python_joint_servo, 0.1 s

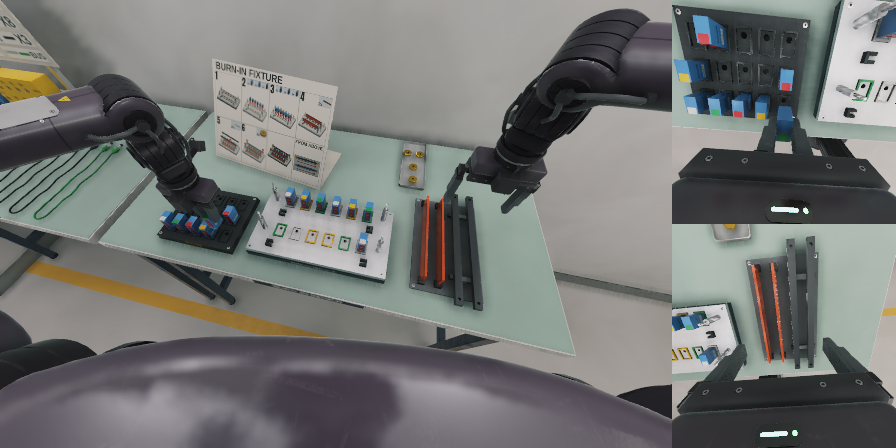R joints 136 48 -136 109 -72 24 152, 463 -274 201, 0 0 -100, -17 -99 0, 110. L joints 116 66 -123 108 -78 7 121, 440 339 120, 0 0 -100, -16 -99 0, 19. Torso joints 757. Base. Camera 125 5 605, 54 4 -84, 7 -100 0
right.servo_j([2.378, 0.845, -2.373, 1.906, -1.260, 0.423, 2.658])
right.gripper.move(0.110)
left.servo_j([2.024, 1.151, -2.141, 1.891, -1.366, 0.122, 2.107])
left.gripper.move(0.019)
torso.move(0.757)
base.move(0.000, 0.000, 0.000)

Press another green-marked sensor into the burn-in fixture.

right.servo_j([2.378, 0.845, -2.374, 1.905, -1.260, 0.424, 2.657])
left.servo_j([2.147, 1.106, -2.165, 1.923, -1.421, 0.209, 2.163])
left.gripper.move(0.000)
